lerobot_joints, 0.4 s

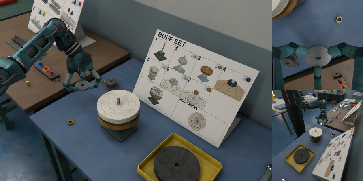R joints -41 18 86 -38 -90 -112, 441 228 114, 0 0 -100, -85 52 0, 47, tips 0 -32 138, 28 16 138, -27 16 138. Torso joints 794. Base. Camera 384 -525 726, 26 71 -65, 94 -33 2
{"j1.pos": -41.4, "j2.pos": 17.9, "j3.pos": 86.5, "j4.pos": -37.9, "j5.pos": -90.2, "j6.pos": -112.3, "grip.pos": 32, "thumb_x.pos": 0.0, "thumb_y.pos": -32.1, "thumb_z.pos": 138.4, "index_x.pos": 28.0, "index_y.pos": 16.2, "index_z.pos": 137.6, "middle_x.pos": -27.3, "middle_y.pos": 15.8, "middle_z.pos": 137.7, "t1.pos": 793.5, "forward.pos": 0.0, "left.pos": 0.0, "turn_left.pos": 0.0}

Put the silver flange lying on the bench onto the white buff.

{"j1.pos": -41.4, "j2.pos": 17.8, "j3.pos": 85.3, "j4.pos": -37.9, "j5.pos": -89.2, "j6.pos": -111.5, "grip.pos": 22, "thumb_x.pos": 0.0, "thumb_y.pos": -22.0, "thumb_z.pos": 134.1, "index_x.pos": 13.7, "index_y.pos": 7.6, "index_z.pos": 130.9, "middle_x.pos": -13.6, "middle_y.pos": 7.5, "middle_z.pos": 131.0, "t1.pos": 837.0, "forward.pos": 0.0, "left.pos": 0.0, "turn_left.pos": 0.0}
